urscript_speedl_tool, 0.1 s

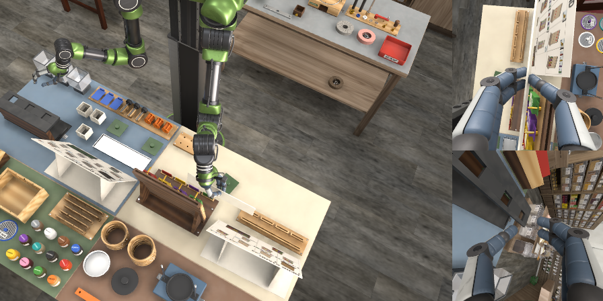R -777 1544 1205, -80 50 -32, -47 -86 -18, 32, tips 0 -25 145, 12 23 146, -12 24 147. L 84 1407 607, 45 89 -12, -44 10 -89, 0, tips 0 8 144, 12 -7 146, -12 -7 147. Base. Camera 2602, 7 87 49, 100 -8 0

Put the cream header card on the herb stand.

speedl(in_tool([-0.003, 0.000, 0.003, 0.00, 0.00, 0.00]), a=5) # right
rq_move(191) # right
set_thumb([0.000, 0.000, 0.000]) # right
set_index([0.000, 0.000, 0.000]) # right
set_middle([0.000, 0.000, 0.000]) # right
speedl(in_tool([-0.166, 0.073, -0.141, 0.16, 0.03, 0.10]), a=5) # left
rq_move(255) # left
set_thumb([0.000, 0.000, 0.000]) # left
set_index([0.000, 0.000, 0.000]) # left
set_middle([0.000, 0.000, 0.000]) # left
set_base([0.000, 0.000, 0.00])
